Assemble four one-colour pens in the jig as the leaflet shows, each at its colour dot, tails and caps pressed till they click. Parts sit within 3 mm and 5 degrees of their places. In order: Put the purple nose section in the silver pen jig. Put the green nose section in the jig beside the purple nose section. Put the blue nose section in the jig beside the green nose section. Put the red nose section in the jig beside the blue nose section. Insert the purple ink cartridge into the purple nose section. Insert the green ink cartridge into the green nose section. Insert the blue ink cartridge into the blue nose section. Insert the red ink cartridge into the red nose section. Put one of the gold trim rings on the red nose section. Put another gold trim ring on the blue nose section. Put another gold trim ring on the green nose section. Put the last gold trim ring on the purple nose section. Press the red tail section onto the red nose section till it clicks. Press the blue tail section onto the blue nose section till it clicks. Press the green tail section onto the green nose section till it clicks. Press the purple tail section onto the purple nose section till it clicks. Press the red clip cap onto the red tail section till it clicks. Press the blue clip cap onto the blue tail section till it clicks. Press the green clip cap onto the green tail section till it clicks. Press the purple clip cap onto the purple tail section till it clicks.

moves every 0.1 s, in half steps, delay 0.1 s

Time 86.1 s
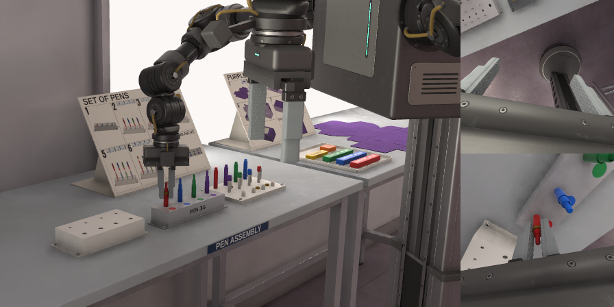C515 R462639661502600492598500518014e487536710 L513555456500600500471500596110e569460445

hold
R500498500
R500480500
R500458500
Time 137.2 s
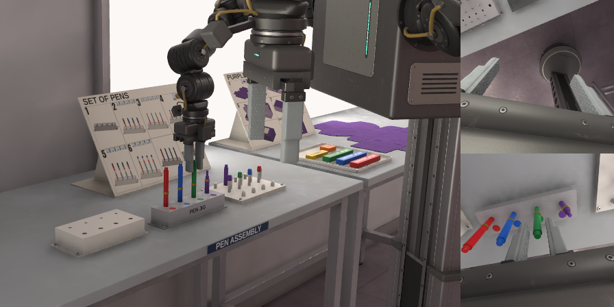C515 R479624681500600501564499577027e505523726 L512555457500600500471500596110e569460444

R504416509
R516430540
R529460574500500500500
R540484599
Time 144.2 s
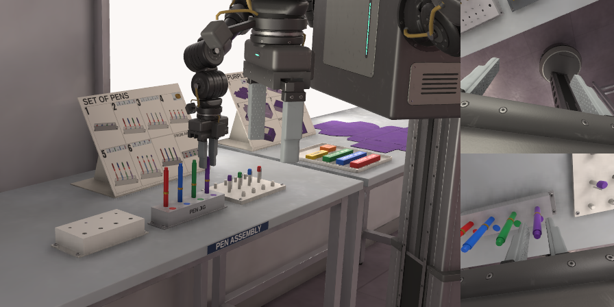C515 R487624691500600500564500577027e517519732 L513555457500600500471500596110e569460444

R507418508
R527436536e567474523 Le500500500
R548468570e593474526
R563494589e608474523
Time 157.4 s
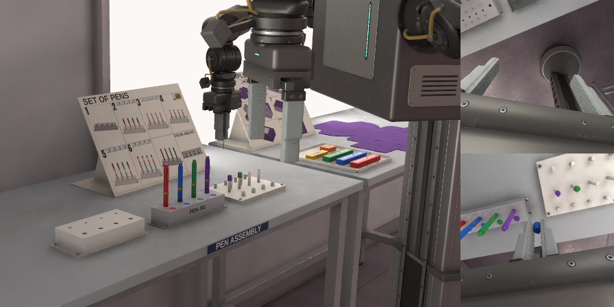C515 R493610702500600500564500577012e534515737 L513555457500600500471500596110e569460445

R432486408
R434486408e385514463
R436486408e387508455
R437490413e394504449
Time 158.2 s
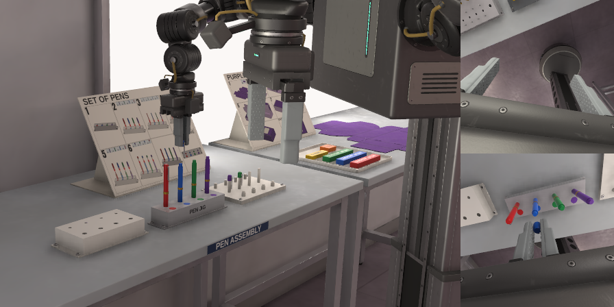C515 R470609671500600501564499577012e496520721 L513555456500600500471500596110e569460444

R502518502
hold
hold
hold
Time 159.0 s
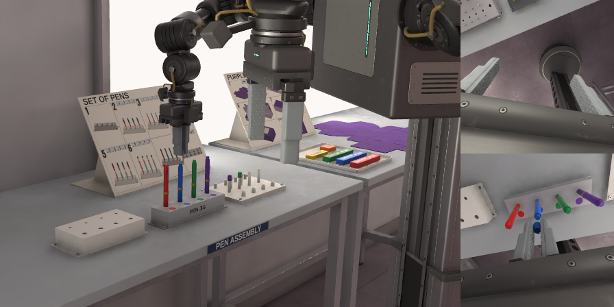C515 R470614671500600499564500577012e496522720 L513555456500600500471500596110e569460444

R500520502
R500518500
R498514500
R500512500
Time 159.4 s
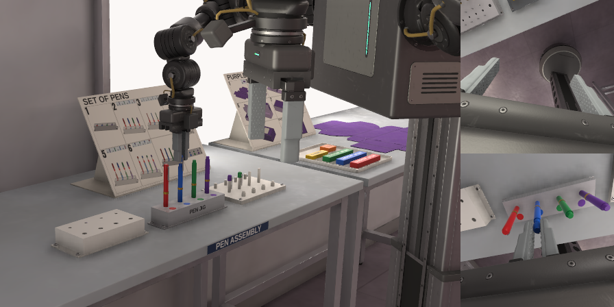C515 R470618671500600499564500577012e496523720 L513555456500600500471500596110e569460444

R500510500
R500510500
R500512500
R500514498
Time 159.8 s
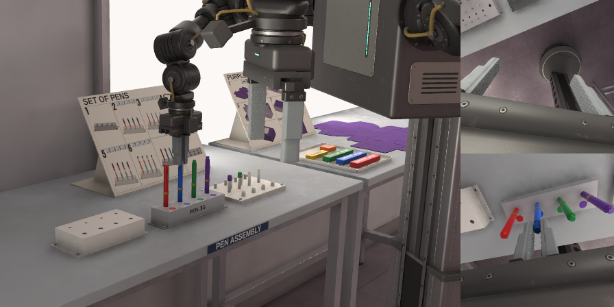C515 R470620671500600499564500577012e495524720 L513555457500600500471500596110e569460444

R500510498
hold
hold
R500508502
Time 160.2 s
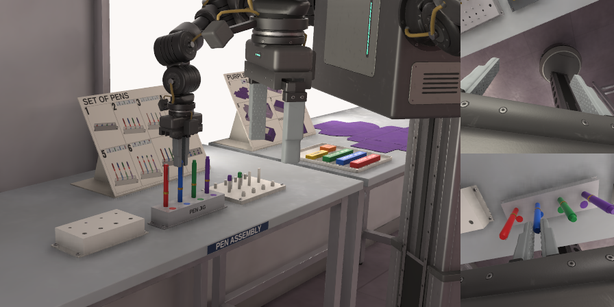C515 R470620671500600500564500577012e495524719 L513555456500600500471500596110e569460444

hold
R500506500500500498514
R500502500
R500488500
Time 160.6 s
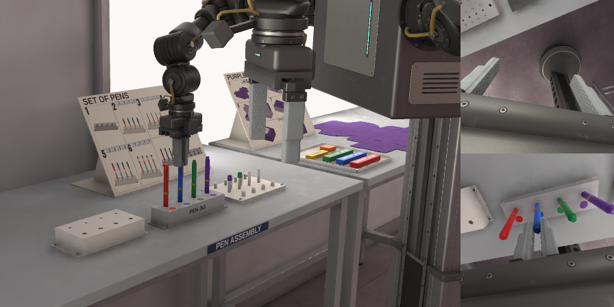C515 R470620671501600500564500577018e495524719 L513555456500600500471500596110e569460444

R500468502
R505444507
R513424515
R530428539
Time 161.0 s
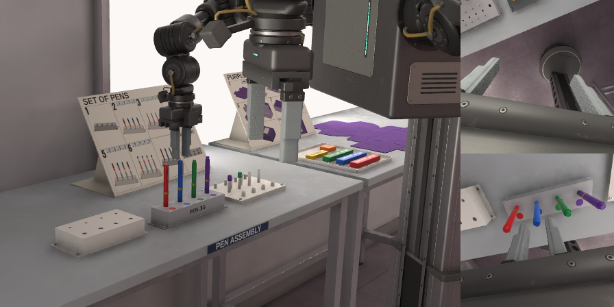C515 R471613672501600500564500577026e496522720 L512555457500600500471500596110e569460444

R549460568
R564490592500500500500
R570500601
R570500601
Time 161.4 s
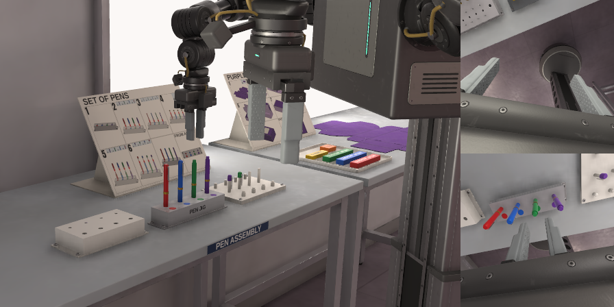C515 R482605688500600500564500577026e518516733 L513555456500600500471500596110e569460444

R567500596e623488537 Le500502500
R568500592e623486526
R568500592e617476517
R568504594
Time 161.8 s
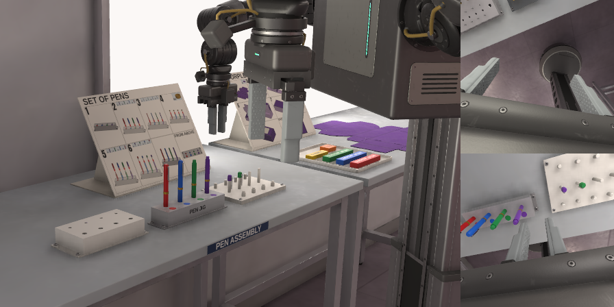C515 R494605705500600499564500577026e536514738 L513555457500600500471500596110e569460444

R567512596
R559536586
R547568567e537504500
R528594543e500522502
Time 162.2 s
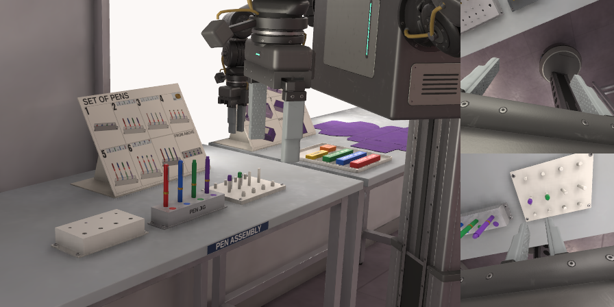C515 R508612724501600499564500577026e556510739 L513555457500600500471500596110e569460444

R512610519e467530503
R501610504e443532500 Le502500500
R500598500e427520499
R500578500e419508495
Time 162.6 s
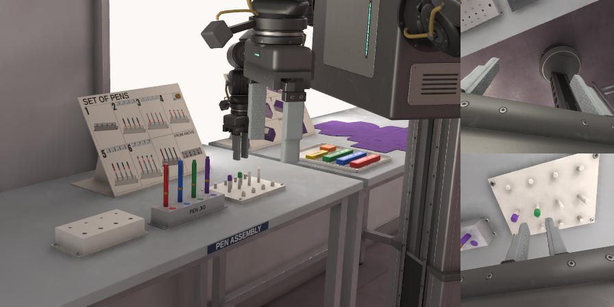C515 R509634727501600500564500577026e546515739 L513555457500600500471500596110e569460444

R502558500e430506493
R500536498e452504494
R500516498
hold
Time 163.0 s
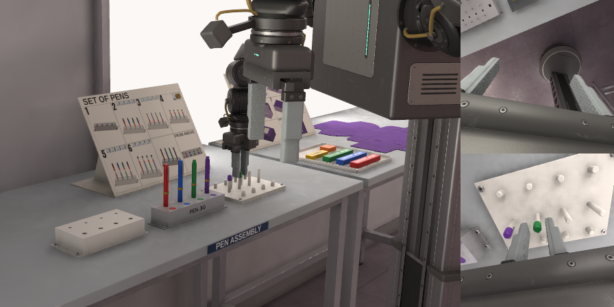C515 R510642727501600500564500577026e535517737 L513555457500600500471500596110e569460444

hold
hold
R500500500500500500475
hold
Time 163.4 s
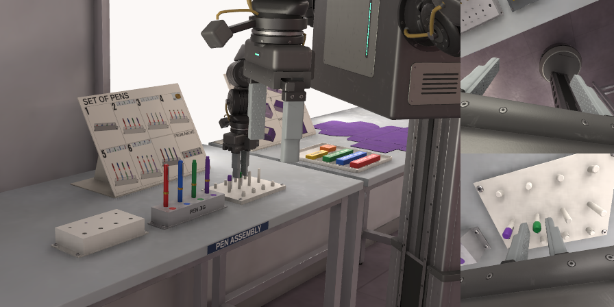C515 R510642727500600500564500577023e535517737 L513555457500600500471500596110e569460444

hold
hold
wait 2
R500488500
R500468500
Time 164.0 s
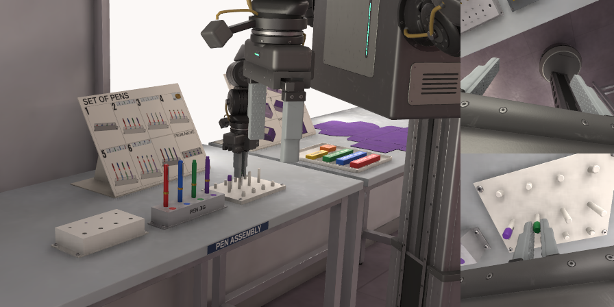C515 R510642727501600500564500577012e536516738 L513555457500600500471500596110e569460444

R500440500e548468506 Le500500500
R499412496
R491398484
R474402460
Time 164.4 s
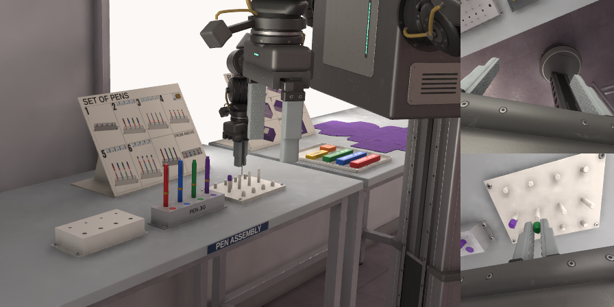C515 R509629727500600500564500577012e547509739 L513555457500600500471500596110e569460444

R457422435
R442450416
R432468406
R429474401
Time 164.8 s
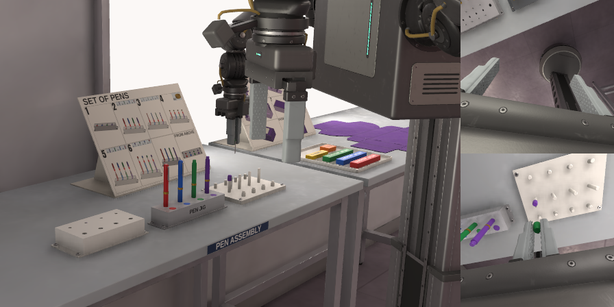C515 R501615713500600500564500577012e541510738 L513555456500600500471500596110e569460444

R432474399
R436474400
R437474403
R437476405
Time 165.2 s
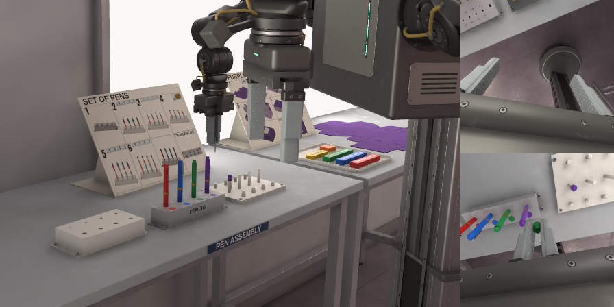C515 R487609694500600500564500577012e521516734 L513555457500600500471500596110e569460444

R450492426
R470518457
R491528486e474506488
hold
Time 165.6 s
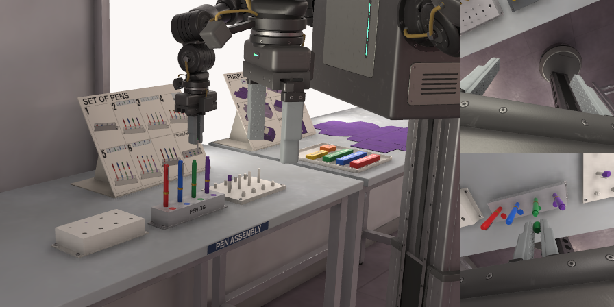C515 R479610681501600500564499577012e508520728 L512555456500600500471500596110e569460444

R502502502
hold
hold
R498508498
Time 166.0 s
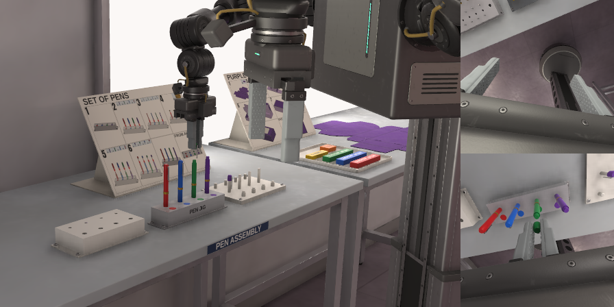C515 R479611681500600500564500577012e508520728 L513555457500600500471500596110e569460444

R500518498
R502524498
R502522500
R500520500
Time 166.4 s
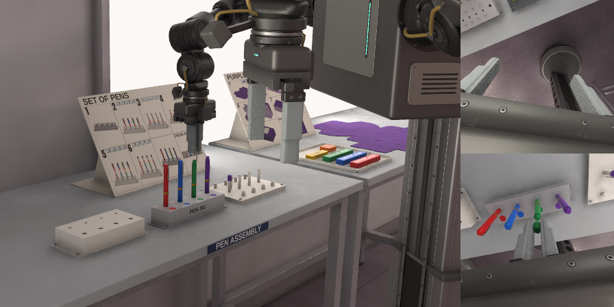C515 R479614681501600500564500577012e507521728 L513555456500600500471500596110e569460444

R500520500
R498516500
R498512500
R500510500
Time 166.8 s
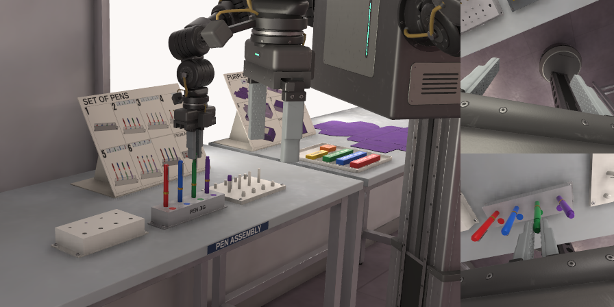C515 R479618681501600500564500577012e506522727 L513555456500600500471500596110e569460444

R502510500
R502512500
R500512500
R500510500
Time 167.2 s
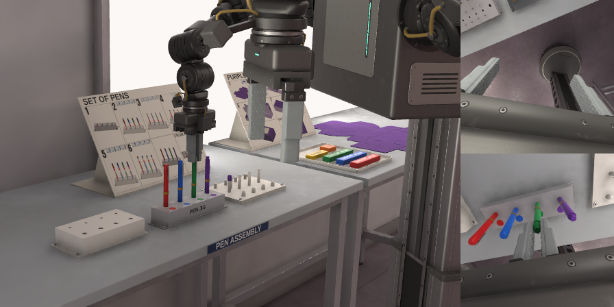C515 R479620681501600500564500577012e506523727 L513555457500600500471500596110e569460444

hold
hold
R500508502
hold
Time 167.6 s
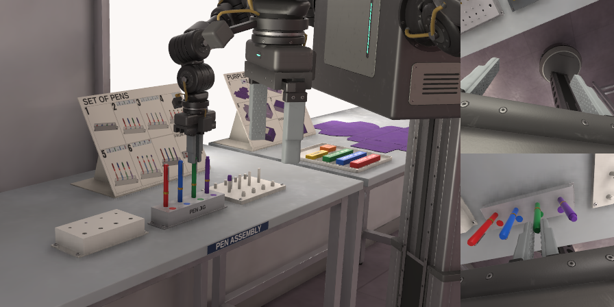C515 R479620681500600500564500577012e506523727 L513555456500600500471500596110e569460444

R500506502498498500514
R500502500
R500490500500500500500
R500468500
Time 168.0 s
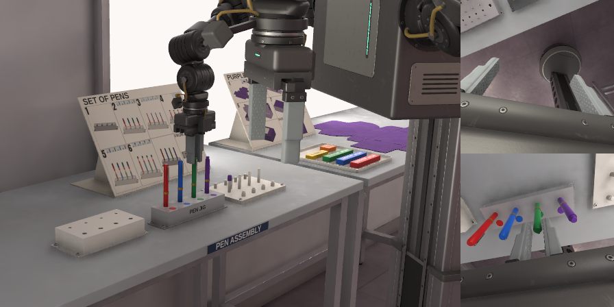C515 R479621681500600499564500577025e506523727 L513555456500600500471500596110e569460444

R505442507
R511422515
R527430538
R546460569
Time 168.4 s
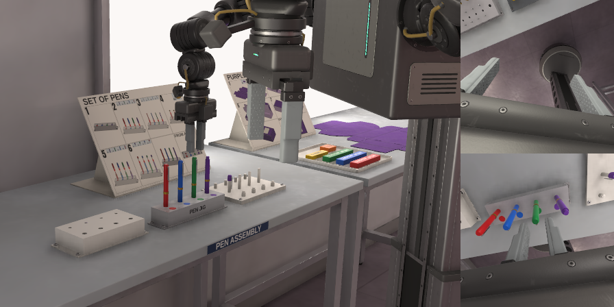C515 R480608683500600499564500577026e513518731 L513555456500600500471500596110e569460444

R559488595
R564498602
R564506600e617476527
R563514595
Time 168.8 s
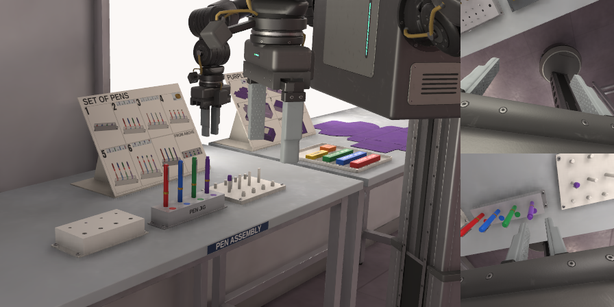C515 R491605701500600499564500577026e536512738 L513555457500600500471500596110e569460444

R554536583
R543566568
R525594544
R510610521e462524498 Le500502500
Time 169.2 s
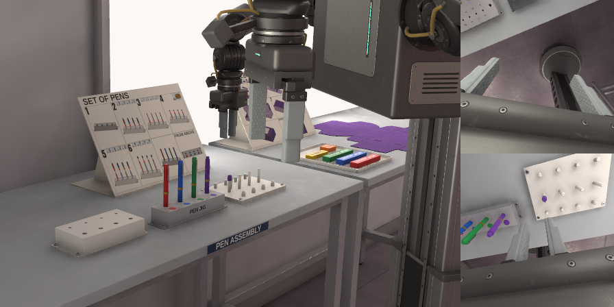C515 R502615717501600499564500577026e545511739 L513555456500600500471500596110e569460444

R503610507
R498598500
R500576500502500502500
R500556498
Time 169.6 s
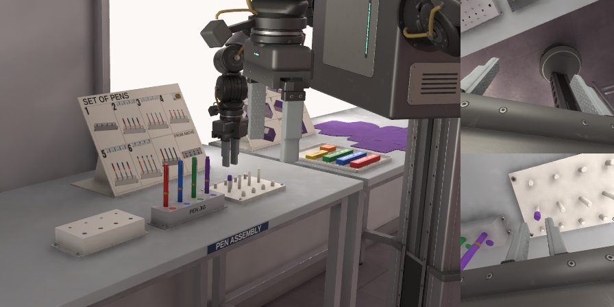C515 R502634718501600499564500577026e535515737 L513555457500600500471500596110e569460444

R502536498
hold
R500504500
hold
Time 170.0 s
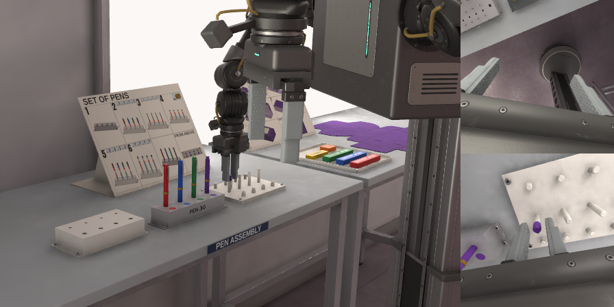C515 R502642718500600500564500577026e528518736 L513555456500600500471500596110e569460444

hold
R500500498500500500475
hold
hold
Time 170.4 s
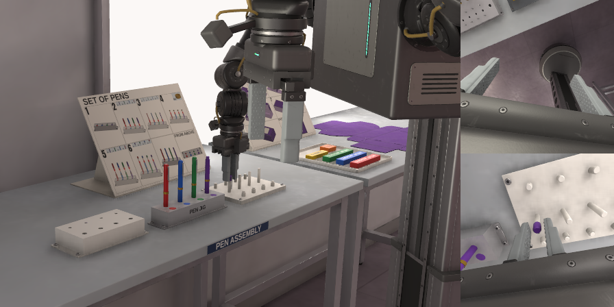C515 R502643718500600500564500577015e528518736 L513555457500600500471500596110e569460444

hold
R500496500
R500478500e511488504
R500456500
R498428498
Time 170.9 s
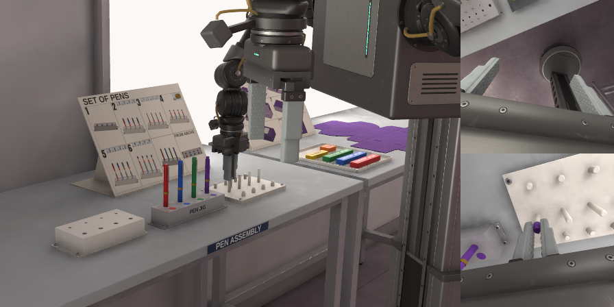C515 R502640718500600500564500577012e531516736 L513555457500600500471500596110e569460444

R494408490
R482406468
R469414442
R455432423
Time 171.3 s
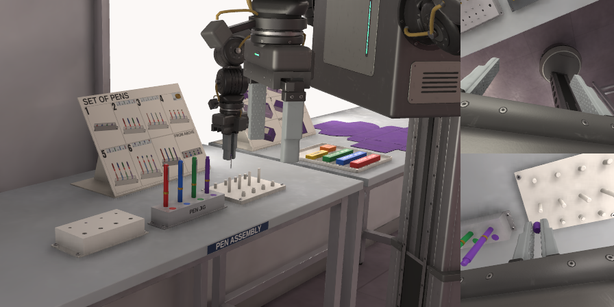C515 R500623714499600500564501577012e539511738 L513555457500600500471500596110e569460444

R447444413
R446452411
R452458418
R468480440
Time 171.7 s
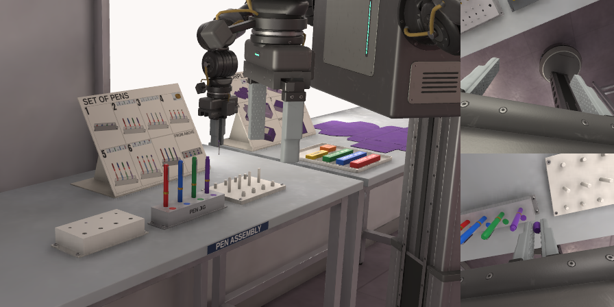C515 R490611697500600500564500577012e526514735 L513555456500600500471500596110e569460444

R483504466
R495512487
hold
hold
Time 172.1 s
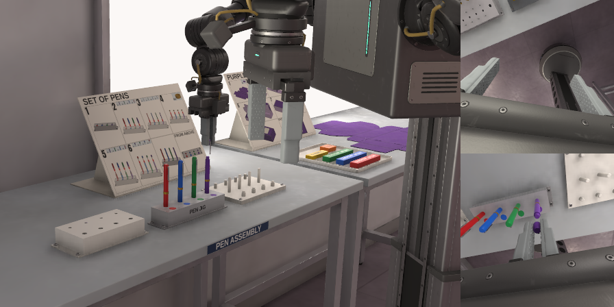C515 R487611691500600500564500577012e521516734 L513555456500600500471500596110e569460444

R500500500
hold
R500504498
R502514498498500498500
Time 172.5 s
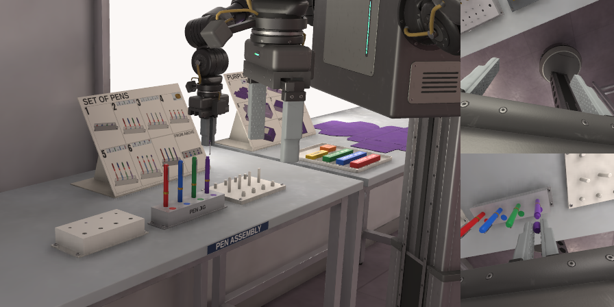C515 R487611691500600500564500577012e521516734 L513555457500600500471500596110e569460444

R502520500
R500522500
R500522500
R500520500
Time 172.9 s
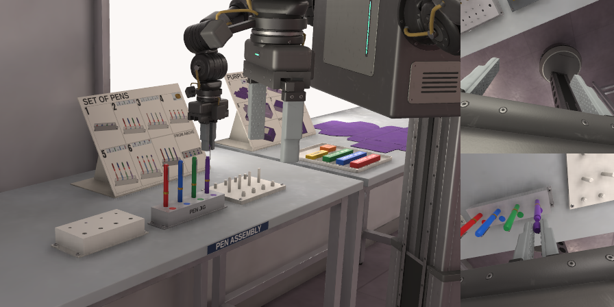C515 R487615691501600499564500577012e520517733 L513555457500600500471500596110e569460444

R500516500
R500514500
R500510500
R500510500
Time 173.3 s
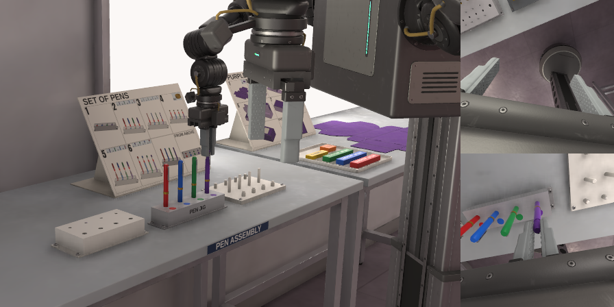C515 R487619691501600499564500577012e518518733 L513555456500600500471500596110e569460444

R500510500
R500514500
R500512500
hold
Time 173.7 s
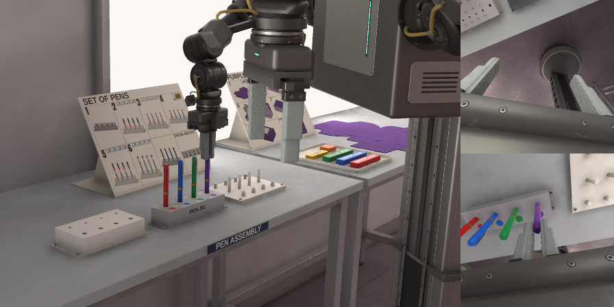C515 R487620691501600499564500577012e518518732 L513555456500600500471500596110e569460444

hold
hold
hold
R500502500500500500514
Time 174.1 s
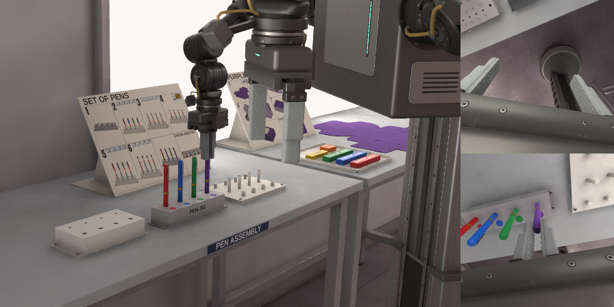C515 R487620691501600500564500577012e517518732 L513555456500600500471500596110e569460444

R500496500500500500529
R500480500
R503460503
R512436503
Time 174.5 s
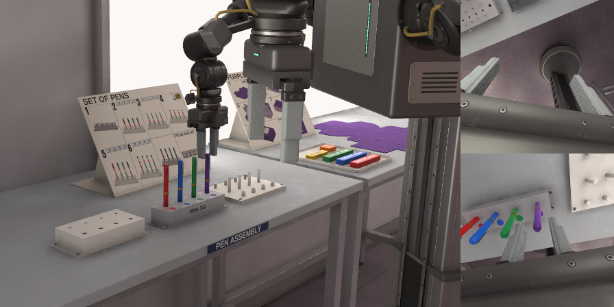C515 R487617691501600500564500577041e519517733 L513555457500600500471500596110e569460444

R525422505
R545422512e563480520
R558434517
R553450518
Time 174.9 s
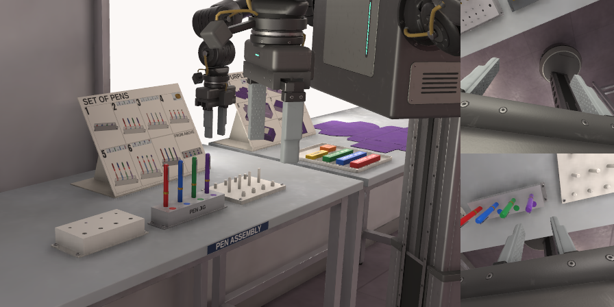C515 R493604693500600500564500577041e527514736 L513555456500600500471500596110e569460444

R540466513e549474510
R521484507e522482503
R508494502e508490502
hold
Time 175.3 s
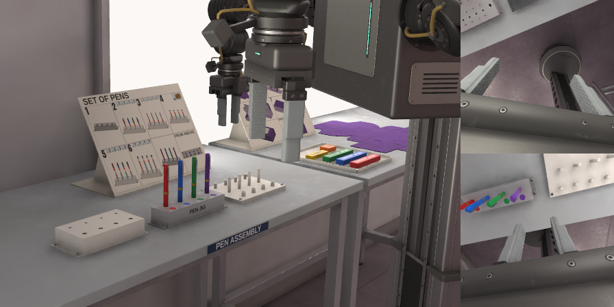C515 R500597695500600500564500577041e537510738 L513555457500600500471500596110e569460444

hold
hold
hold
hold
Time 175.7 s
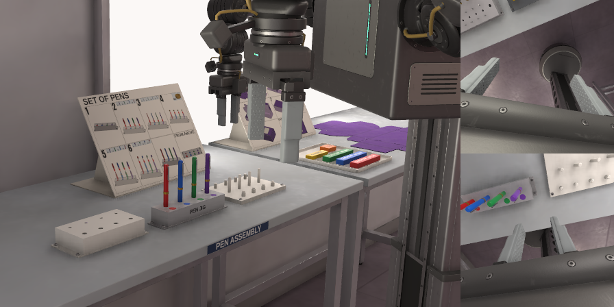C515 R500597695501600500564500577041e537510738 L513555457500600500471500596110e569460444

hold
hold
hold
hold
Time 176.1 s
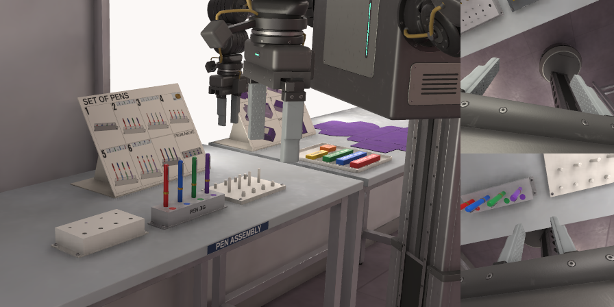C515 R500597695501600500564500577041e537510738 L513555456500600500471500596110e569460444

hold
hold
hold
hold
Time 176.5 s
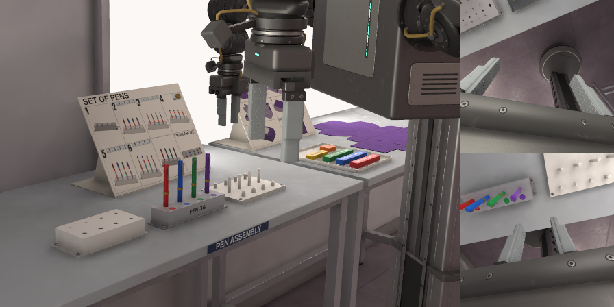C515 R500597695501600499564500577041e537510738 L513555457500600500471500596110e569460444

hold
hold
hold
hold
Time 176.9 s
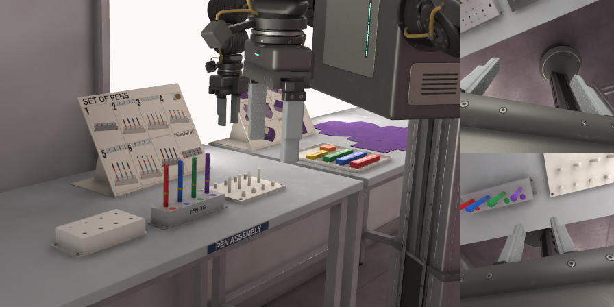C515 R500597695501600499564500577041e537510738 L513555456500600500471500596110e569460444

done
